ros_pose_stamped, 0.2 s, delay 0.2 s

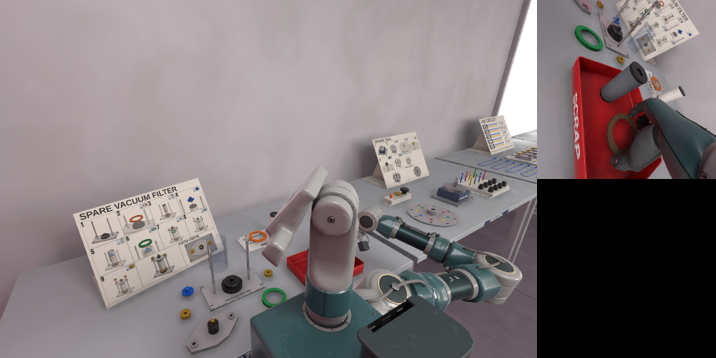R 377 -339 25, 12 -12 -99, 71 71 0, 47, tips 15 6 124, 15 91 126, 6 45 62, -10 43 56, -22 42 50. Base. Camera -204 253 657, 80 -47 -37, -51 -86 -2
pose: {position: {x: 0.3773, y: -0.3393, z: 0.0246}, orientation: {x: 0.381, y: 0.920, z: -0.032, w: 0.080}}
gripper: {position: 0.0469}
thumb: {thumb_x: 0.0153, thumb_y: 0.0059, thumb_z: 0.1245}
index: {index_x: 0.0152, index_y: 0.0905, index_z: 0.1256}
middle: {middle_x: 0.0063, middle_y: 0.0451, middle_z: 0.0622}
ring: {ring_x: -0.0099, ring_y: 0.0426, ring_z: 0.0558}
little: {little_x: -0.0220, little_y: 0.0420, little_z: 0.0505}
base: {forward: 0.0000, left: 0.0000, turn_left: 0.000}

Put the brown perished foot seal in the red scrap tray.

pose: {position: {x: 0.3778, y: -0.3392, z: 0.0184}, orientation: {x: 0.382, y: 0.920, z: -0.032, w: 0.081}}
gripper: {position: 0.0315}
thumb: {thumb_x: 0.0153, thumb_y: 0.0148, thumb_z: 0.1245}
index: {index_x: 0.0152, index_y: 0.0825, index_z: 0.1266}
middle: {middle_x: 0.0063, middle_y: 0.0443, middle_z: 0.0627}
ring: {ring_x: -0.0101, ring_y: 0.0421, ring_z: 0.0564}
little: {little_x: -0.0215, little_y: 0.0416, little_z: 0.0508}
base: {forward: 0.0002, left: -0.0001, turn_left: 0.000}
